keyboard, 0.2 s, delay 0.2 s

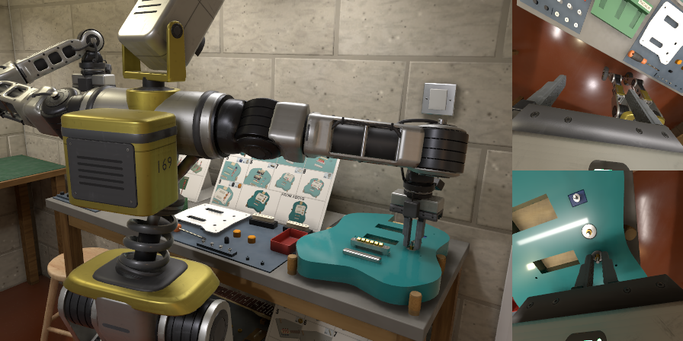R 384 436 981, 0 100 0, 78 0 -62, 16. L -448 181 1233, 0 100 0, 93 0 -36, 110. Base. Camera 503, 0 26 97, 100 -1 0

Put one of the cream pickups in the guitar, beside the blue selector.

R> a34 r8 w25 q12 z3
